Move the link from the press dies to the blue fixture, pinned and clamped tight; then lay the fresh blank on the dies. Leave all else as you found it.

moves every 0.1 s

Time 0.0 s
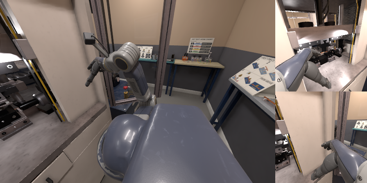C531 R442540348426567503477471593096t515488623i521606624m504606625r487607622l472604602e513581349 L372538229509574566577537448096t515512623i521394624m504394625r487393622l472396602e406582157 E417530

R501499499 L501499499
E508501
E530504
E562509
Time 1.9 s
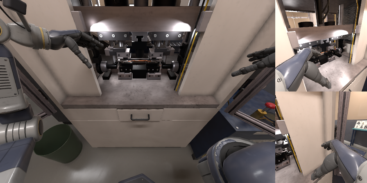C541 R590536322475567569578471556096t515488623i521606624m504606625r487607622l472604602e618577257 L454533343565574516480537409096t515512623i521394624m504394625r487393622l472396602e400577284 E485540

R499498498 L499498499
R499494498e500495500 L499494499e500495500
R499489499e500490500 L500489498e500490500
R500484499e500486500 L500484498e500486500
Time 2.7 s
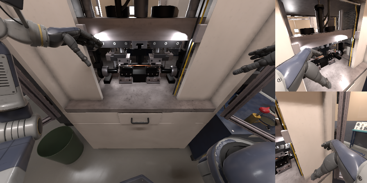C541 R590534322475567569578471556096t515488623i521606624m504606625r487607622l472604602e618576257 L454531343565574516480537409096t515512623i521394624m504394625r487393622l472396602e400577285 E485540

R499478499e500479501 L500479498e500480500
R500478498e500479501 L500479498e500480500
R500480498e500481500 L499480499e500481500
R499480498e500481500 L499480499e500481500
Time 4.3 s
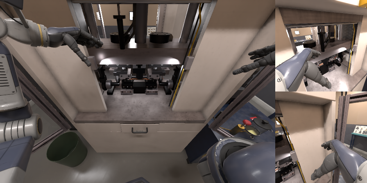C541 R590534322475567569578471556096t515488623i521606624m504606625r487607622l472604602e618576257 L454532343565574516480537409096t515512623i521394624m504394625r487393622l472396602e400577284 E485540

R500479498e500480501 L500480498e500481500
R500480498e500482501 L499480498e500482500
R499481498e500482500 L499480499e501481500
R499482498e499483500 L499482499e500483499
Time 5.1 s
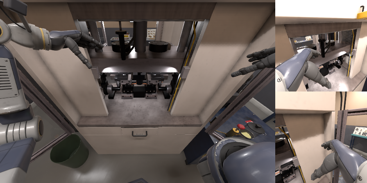C541 R591536322475568569578471556096t515488623i521606624m504606625r487607622l472604602e618577257 L454534343565574516480537409096t515512623i521394624m504394625r487393622l472396602e400578284 E485540

hold
Ri499500500m500496500
Ri497500500m500476497r500484501l500495502
Ri496500500m501449480r500456492l502471507
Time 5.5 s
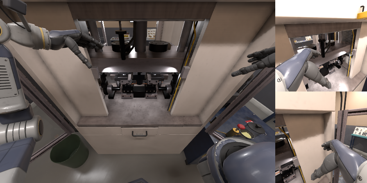C541 R590536322475567569578471556095t515488623i519606624m504591624r487597623l472601604e618577257 L454534343565574516480537409096t515512623i521394624m504394625r487393622l472396602e400577284 E485540

Ri495500500m502445456r502438465l506442491
Rm502465456r503452448l507441463
Rm501487473r503478457l505466455
Rl501493468
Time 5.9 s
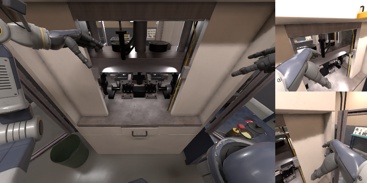C541 R590535322475567569578471556072t515488623i515605624m506544579r490540572l479538568e618577257 L454534343565574516480537409096t515512623i521394624m504394625r487393622l472396602e400577284 E485540

Rm500499495r500500495l500501487
Rr500500496l500500494
R498500499501499500500t500504501i500491502 L500501498
R490502503504496500500t500512501i500483499r500500497 L501510499501498499500
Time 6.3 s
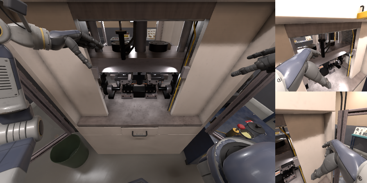C541 R590536322475567570578471556070t515488623i515604624m506544575r490540567l478539560e618578257 L454534343565574516480537409096t515512623i521394624m504394625r487393622l472396602e400578284 E485540

R482505509507493499500t500511501i500484497 L502522500502497499500
R476507513509490499500t500512499i500488490 L502531500502496499500
R472509516510489499500t500510494i501488484 L503535501501495499500
R467510518512489499500t500512487i501489487 L505541501501494499500
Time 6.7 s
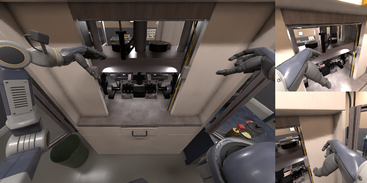C541 R580539328466559573569463562044t515504623i515582615m506544574r490540566l478539559e614588263 L455546344565573522486540409096t515512623i521394624m504394625r487393622l472396602e401591281 E485540

R464511521513488499500t500512484i501490492 L506545501502493499500
R461512522514489498500t501511487i501490498e474542515 L506548502502493499500e509544477
R460512523515490498500t501512494e470543512 L507550502501493499500e512542474
R459512522515491498500t501510498 L507551501501493500500e516541472
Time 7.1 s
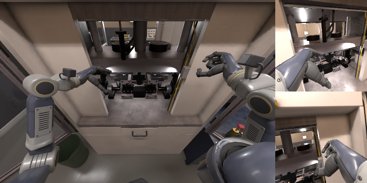C541 R561544341453542578556446563020t517521607i517568608m506544574r490540566l478539559e604606270 L459570346563571532498542409096t515512623i521394624m504394625r487393622l472396602e405610271 E485540

R458512522515492498500i500499500 L506551501501493500500e519540470
R458513521515493498500t500501499i501496499m500500499r500500499l501501499 L506551500501492500500e521537468
R459514520514495498500t500497500i500497500m501500500r499500500l501500500 L506551499501492501500e523534465
R460514519514496497500t500501500m501500500 L506550497500493501500
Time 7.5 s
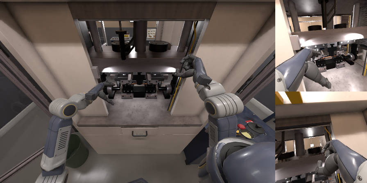C541 R543550351447527580548431555016t517523606i518565607m507544574r490540566l479539559e585624272 L462593346558571540508544410096t515512623i521394624m504394625r487393622l472396602e415626256 E485540

R460514517513496497500t501503500m500500501r500500501l500500501 L505551495500493501500
R461515515512497497500t501505500 L505551492500493502500
R463516514512498496500t500503499i500496499m499500500r500500499 L504550490500493503500
R465517511511499496500t500508497i501491496m500500497r500500497l500500498 L503549488499493503500
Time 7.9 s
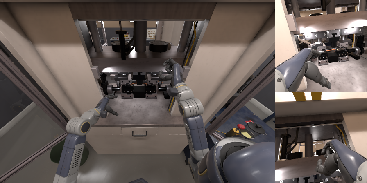C541 R528555357445517582542421545011t517528606i518565607m506543575r490540566l479539560e568634267 L463613344553572545516544412096t515512623i521394624m504394625r487393622l472396602e428637238 E485540

R466517508509499496500t500501499i500498499m500500499r500500499l500500499 L502548486499494502500
R468518505508500496500t500499501i499503501m500500501r500500501l500500501 L501546483499494503500
R470518503507500495500t500497502l500500501 L501545480498494504500
R472519499506500495500 L500543476498495504500
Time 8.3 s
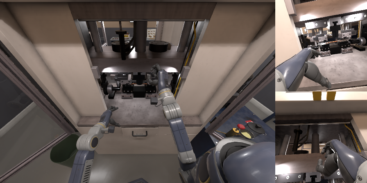C541 R512564361446511583535412534010t517529606i518564607m506543574r490540566l478539560e556638261 L464636336544576548522543412096t515512623i521394624m504394625r487393622l472396602e442640219 E485540

R475520497505501494500 L498542474498495504500
R477521494503501493500i500501500 L497541471497495504500
R479520491502501493500 L497540468497495504500
R481521489501501493500 L496539465497496505500
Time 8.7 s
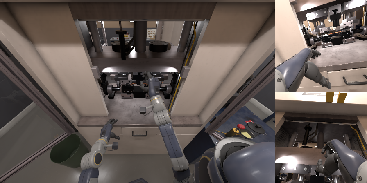C541 R502574358448513585526408530010t517529607i518565608m506543574r490540566l478539559e548640253 L462654323535580548526541413096t515512623i521394624m504394625r487393622l472396602e457635201 E485540

R483522486499501493500 L495538463496496505500
R485521484498501492500 L494536462496496505500
R487521483498500492500 L493534461496497506500
R489521482498500492500 L493532460496497506500
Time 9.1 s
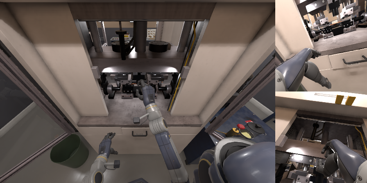C541 R496584352451521585515406532011t517529607i518565608m506543574r490540566l478539559e545639242 L459670307526585545528539412096t515512623i521394624m504394625r487393622l472396602e461627186 E485540

R490521481497500491500 L493531459496497505500
R492521480496499491500 L492529458495497505500
R492521479495498491500 L492529457495497506500
R494521478494498490500 L492528457495497506500
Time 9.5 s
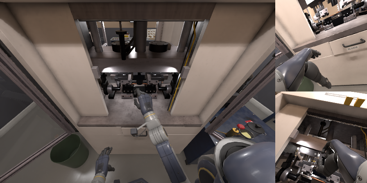C541 R493594343453533582502408538011t517529607i518565608m506543574r490540566l478539559e548637232 L455683288517590541529535411096t515512623i521394624m504394625r487393622l472396602e458618174 E485540

R495521478494498490500 L492528457494497506500
R496520478494497490500 L492527457494497506500
R496520479493497490500 L493527457494497506500
R496520479493496489500 L493527457494497506500
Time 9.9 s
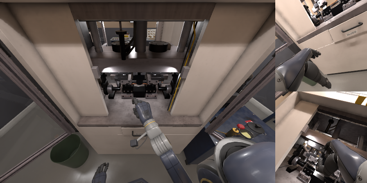C541 R491603334456548576486413547011t517529607i518565608m506543574r490540566l478539559e556634224 L451695269507594533530530409096t515512623i521394624m504394625r487393622l472396602e457611167 E485540

R497520479493495490500 L492526458494497507500
R497518481494494491500 L493523462494498506500
R498515485495494492500 L495520468495498505500
R498513488495495492500 L496518473495498504500e503496498
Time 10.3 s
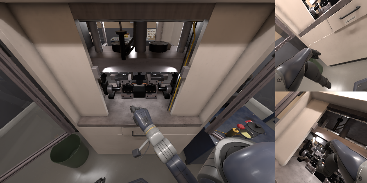C541 R490611327457559569472419551011t517529607i518565608m506543574r490540566l478539559e565631222 L448704255498596527531526408096t515512623i521394624m504394625r487393622l472396602e458606164 E485540

R498511490496496494500 L496516477496498504500e503497499
R498507494497498497500 L497509486e503499500
R499502498499499499500 L499503495499499501500e502499500
hold
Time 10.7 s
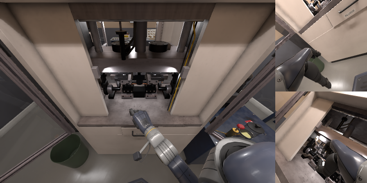C541 R489614324458564565465423553011t517529607i518565608m506543574r490540566l478539559e569630223 L446709248494597523532524408096t515512623i521394624m504394625r487393622l472396602e459606164 E485540

hold
hold
B506505496
B516514489
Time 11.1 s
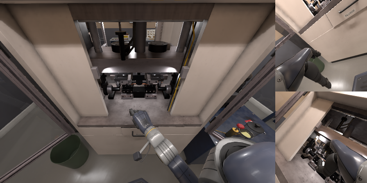C541 R489614324458563565465423553011t517529607i518565608m506543574r490540566l478539559e568630224 L445709249493597523532524408096t515512623i521394624m504394625r487393622l472396602e459606164 E485540

B527523482
B535530477
B542535473
B545537470
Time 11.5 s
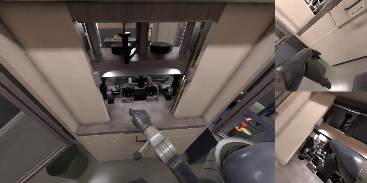C541 R489614324458564565465423553011t517529607i518565608m506543574r490540566l478539559e571630223 L446709249494597523532524408096t515512623i521394624m504394625r487393622l472396602e463606162 E485540

B545537470
B542535472
B536530476
B527523482
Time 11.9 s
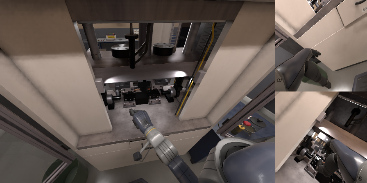C541 R490614323458564564465423554011t517529607i518565608m506543574r490540566l478539559e572630222 L447709248494597523532523408096t515512623i521394624m504394625r487393622l472396602e462606161 E485540

R503499498 L502499499 B517514489
hold
hold
hold
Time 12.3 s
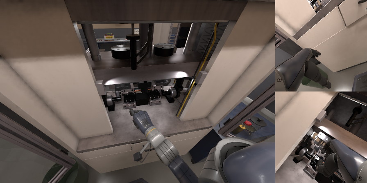C541 R490614323458564565465423553011t517529607i518565608m506543574r490540566l478539559e569630223 L446709248494597523532524408096t515512623i521394624m504394625r487393622l472396602e459606163 E485540

hold
hold
hold
hold
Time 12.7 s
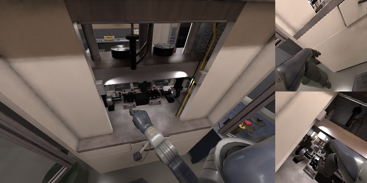C541 R489614323458564564465423553011t517529607i518565608m506543574r490540566l478539559e569630223 L446709248494597523532524408096t515512623i521394624m504394625r487393622l472396602e460606163 E485540

hold
R502501502
R505507514504503502500
R509515528509505504500
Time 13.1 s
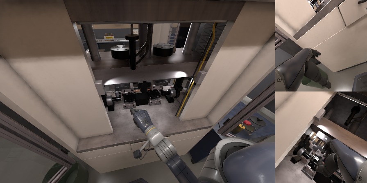C541 R491616328459560568468420551011t517529607i518565608m506543574r490540566l478539559e567630223 L446709248494597523532524408096t515512623i521394624m504394625r487393622l472396602e459606164 E485540

R512520537511506505500
R514522541512507506500
R515522543512507505500
R515522543511507505500
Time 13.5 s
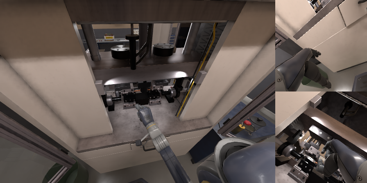C541 R497625347462544582479410539011t517529607i518565608m506543575r490540566l478539559e556634225 L446709248494597523532524408096t515512623i521394624m504394625r487393622l472396602e459606164 E485540

R514521543511508505500
R515520544510510505500
R515520544509512504500
R514519543508513503500
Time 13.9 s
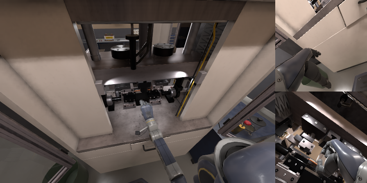C541 R504633366473528592491404527011t517529607i518565608m506543575r490540566l478539559e547639238 L446709248494597523532524408096t515512623i521394624m504394625r487393622l472396602e459606163 E485540

R512516537506512503500
R510512528504510502500
R505507514502506501500
hold
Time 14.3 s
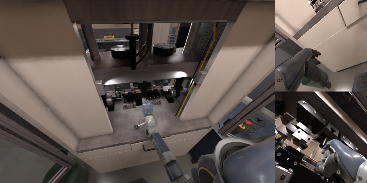C541 R508638376484522596497403522011t517529607i518565608m506543575r490540566l478539559e545640251 L446709248494597523532523408096t515512623i521394624m504394625r487393622l472396602e459606163 E485540

hold
hold
hold
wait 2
R499499499
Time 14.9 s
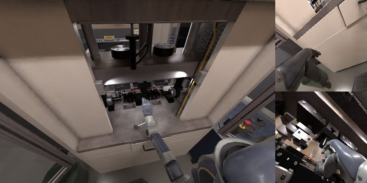C541 R508638376484523596496403522011t517529607i518565608m506543575r490540566l478539559e545640251 L446709248494597523532524408096t515512623i521394624m504394625r487393622l472396602e459606163 E485540

hold
hold
hold
R497500516
R494501533
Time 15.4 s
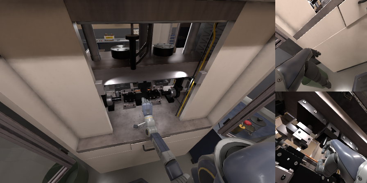C541 R507638379484523596496403522011t517529607i518565608m506543575r490540566l478539559e545640254 L446709248494597523532524408096t515512623i521394624m504394625r487393622l472396602e459606164 E485540

R493501542
R492501544
R492500545
R492499543
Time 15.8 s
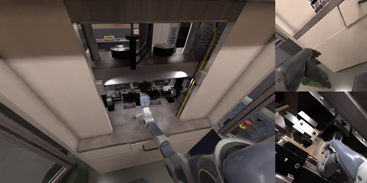C541 R504638398484522596497403522011t517529607i518565608m506543575r490540566l478539559e542636274 L446709248494597523532524408096t515512623i521394624m504394625r487393622l472396602e459606163 E485540

R494499536
R495499528
R497499521
R498499515
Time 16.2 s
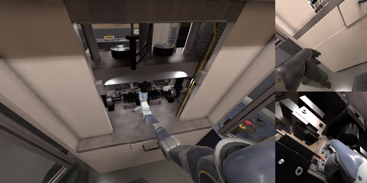C541 R502638412484522596497403522011t517529607i518565608m506543575r490540566l478539559e538628290 L446709248494597523532524408096t515512623i521394624m504394625r487393622l472396602e459606163 E485540

R498499507
hold
hold
R501499499
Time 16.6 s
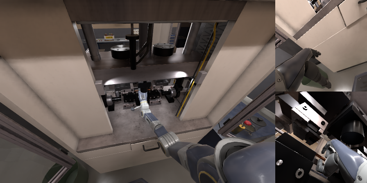C541 R501638414484523596497403522011t517529607i518565608m506543575r490540566l478539559e537627292 L446709248494597523532524408096t515512623i521394624m504394625r487393622l472396602e459606163 E485540

Rt500504500i500496500
R500500500t500505500i500495500
hold
R500499500i500495500
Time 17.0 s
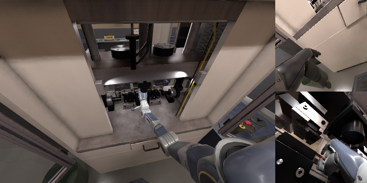C541 R501638414484523596496403523004t517533607i518561608m506543574r490540566l478539559e537626293 L446709248494597523532523408096t515512623i521394624m504394625r487393622l472396602e459606163 E485540

Ri500495500
Rt500502500i500495500
Rt500503500i500495500
Rt500503500i500495500
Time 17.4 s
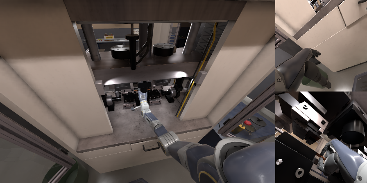C541 R501638415484523596496403522000t517535607i518556608m506543574r490540566l478539559e537626293 L446709248494597523532524408096t515512623i521394624m504394625r487393622l472396602e459606163 E485540

R500499499t500499499i500499499
Rt501501498i501498498m500500499r500501499l501500499
Rt501504497i501496497m500500497r500500497l501500497
Rt501505497
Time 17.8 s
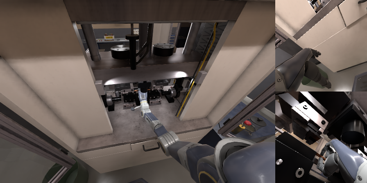C541 R501638415484523596496403522000t518535606i519555607m506543573r490540564l479539558e537626293 L446709248494597523532523408096t515512623i521394624m504394625r487393622l472396602e459606163 E485540

R500498498t500506498i500495498m500500497r500500497
R501495496i501495498m500500497r500500497l501501498
R502492492m500500497r500500497l501501498
R503494484m500500497r500500497l500501498
